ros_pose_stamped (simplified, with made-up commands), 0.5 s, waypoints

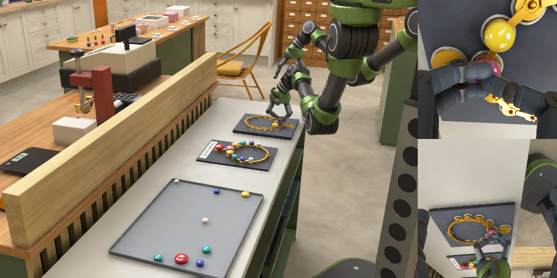R 700 -231 992, -14 22 -97, -84 -54 0, 126, tips 0 -75 146, 12 74 147, -12 74 147. L 568 -24 859, -2 -1 -100, 87 50 -2, 0, tips 0 3 127, 12 -4 129, -12 -4 129. Base. Camera -711 1380 1608, 72 -57 -41, -62 -79 0
right_pose: {position: {x: 0.6996, y: -0.2312, z: 0.9917}, orientation: {x: -0.871, y: 0.474, z: 0.115, w: 0.062}}
right_gripper: {position: 0.1261}
right_thumb: {thumb_x: 0.0000, thumb_y: -0.0749, thumb_z: 0.1456}
right_index: {index_x: 0.0115, index_y: 0.0736, index_z: 0.1467}
right_middle: {middle_x: -0.0115, middle_y: 0.0736, middle_z: 0.1467}
left_pose: {position: {x: 0.5680, y: -0.0237, z: 0.8592}, orientation: {x: -0.502, y: -0.865, z: 0.010, w: 0.005}}
left_gripper: {position: 0.0000}
left_thumb: {thumb_x: 0.0000, thumb_y: 0.0027, thumb_z: 0.1266}
left_index: {index_x: 0.0115, index_y: -0.0037, index_z: 0.1293}
left_middle: {middle_x: -0.0115, middle_y: -0.0036, middle_z: 0.1294}
base: {forward: 0.0000, left: 0.0000, turn_left: 0.000}

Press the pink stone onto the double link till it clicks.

right_pose: {position: {x: 0.6999, y: -0.2308, z: 0.9917}, orientation: {x: -0.871, y: 0.474, z: 0.116, w: 0.062}}
left_pose: {position: {x: 0.5681, y: -0.0233, z: 0.8685}, orientation: {x: -0.502, y: -0.865, z: 0.011, w: 0.007}}
left_thumb: {thumb_x: 0.0000, thumb_y: -0.0006, thumb_z: 0.1247}
left_index: {index_x: 0.0115, index_y: -0.0001, index_z: 0.1274}
left_middle: {middle_x: -0.0115, middle_y: -0.0005, middle_z: 0.1272}
base: {forward: 0.0001, left: -0.0001, turn_left: -0.001}
